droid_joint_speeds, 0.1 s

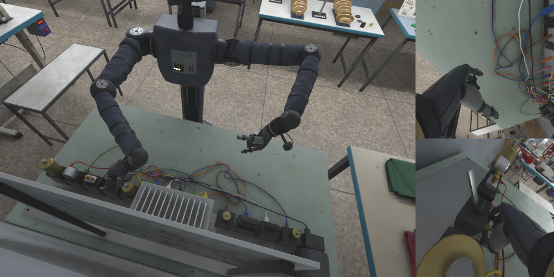R joints 86 11 -106 56 -112 99 -34, 654 -182 27, 15 -1 -99, -11 -99 -1, 5, tips 15 33 106, 18 61 109, 6 45 62, -10 42 56, -22 41 51. L joints -37 107 24 102 -45 63 -79, 464 314 156, 9 -94 -34, 3 -33 94, 71, tips 15 12 123, 15 -105 124, 7 -43 74, -10 -40 66, -22 -39 60. Torso joints 649. Base. Camera 945 189 862, -57 -3 -82, -13 99 5

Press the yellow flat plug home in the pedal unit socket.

[-0.01, -0.02, 0.00, -0.07, 0.00, -0.02, -0.04, 1.00, 0.000, 0.000, 0.000, 0.000, 0.000, 0.000, 0.000, 0.000, 0.000, 0.000, 0.000, 0.000, 0.000, 0.000, 0.000, -0.01, 0.01, 0.00, 0.00, 0.00, -0.01, 0.01, 0.26, 0.000, 0.000, 0.000, 0.000, 0.000, 0.000, 0.000, 0.000, 0.000, 0.000, 0.000, 0.000, 0.000, 0.000, 0.000, 0.000, 0.000, 0.000, 0.00]
